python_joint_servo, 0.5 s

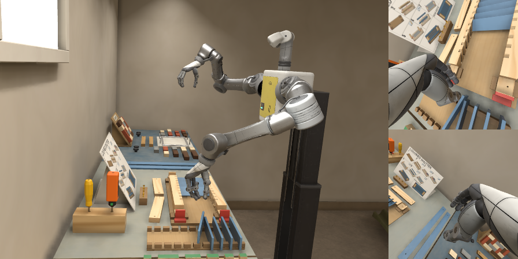R joints 40 77 -2 139 83 -96 50, 503 -322 1366, 0 1 -100, 98 21 0, 62, tips 12 12 134, 25 90 136, 6 89 136, -11 90 131. L joints 36 80 -66 113 69 -42 5, 518 421 970, -20 18 -96, -74 62 27, 19, tips 16 -33 134, 25 -68 136, 6 -69 135, -11 -43 71. Torso joints 906. Base. Camera 748 1664 1475, -14 -97 -18, -99 14 6
right.servo_j([0.694, 1.337, -0.028, 2.425, 1.445, -1.682, 0.879])
right.gripper.move(0.062)
right.move_thumb(0.012, 0.012, 0.134)
right.move_index(0.025, 0.090, 0.136)
right.move_middle(0.006, 0.089, 0.136)
right.move_ring(-0.011, 0.090, 0.131)
left.servo_j([0.629, 1.405, -1.147, 1.970, 1.203, -0.739, 0.092])
left.gripper.move(0.019)
left.move_thumb(0.016, -0.033, 0.134)
left.move_index(0.025, -0.068, 0.136)
left.move_middle(0.006, -0.069, 0.135)
left.move_ring(-0.011, -0.043, 0.071)
torso.move(0.906)
base.move(0.000, 0.000, 0.000)

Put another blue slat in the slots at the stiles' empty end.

right.servo_j([0.696, 1.337, -0.031, 2.424, 1.444, -1.683, 0.879])
left.servo_j([0.382, 1.475, -1.023, 1.879, 0.987, -0.428, 0.402])
left.move_index(0.026, -0.069, 0.136)
